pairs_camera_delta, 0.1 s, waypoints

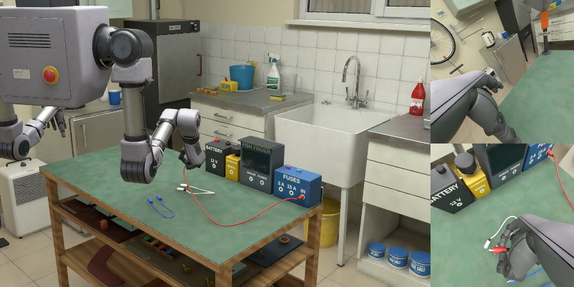R -112 79 1727, -54 52 66, 75 66 10, 0, tips 13 34 108, 22 54 109, 5 45 63, -12 43 56, -28 40 51. L -647 -55 1917, 15 91 38, 34 32 -89, 96, tips 15 12 123, 26 -105 124, 5 -106 125, -16 -106 122, -40 -102 103. Base. Camera 741, 0 -95 -32

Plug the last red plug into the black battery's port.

R: position x=+11 y=-8 z=+40 rotation rx=-0.5 ry=+11.5 rz=+6.5 grip=+1 thumb thumb_x=+4 thumb_y=+14 thumb_z=-7 index index_x=-1 index_y=-13 index_z=-8 middle middle_x=+0 middle_y=+0 middle_z=+0 ring ring_x=+0 ring_y=-1 ring_z=+1 little little_x=+0 little_y=-1 little_z=+0 | L: position x=+0 y=+0 z=+0 rotation rx=-0.4 ry=+0.3 rz=+0.3 | base forward=+0 left=+0 turn_left=+0.0
